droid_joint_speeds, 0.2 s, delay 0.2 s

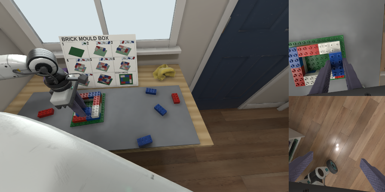R joints 88 108 -91 120 -91 87 -123, 271 -500 121, 0 0 -100, -71 -71 0, 128. L joints 72 97 -83 132 -96 80 -21, 284 392 88, 0 0 -100, -84 -54 0, 30. Torso joints 346. Base. Head 22 51. Camera 140 29 530, 58 24 -78, 38 -93 0

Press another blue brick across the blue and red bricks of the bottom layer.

[0.00, 0.00, 0.00, 0.00, 0.00, 0.00, 0.00, 0.00, 0.00, 0.01, 0.00, 0.00, 0.00, -0.01, -0.03, 1.00, 0.000, 0.000, 0.000, 0.00, 0.00, 0.00]
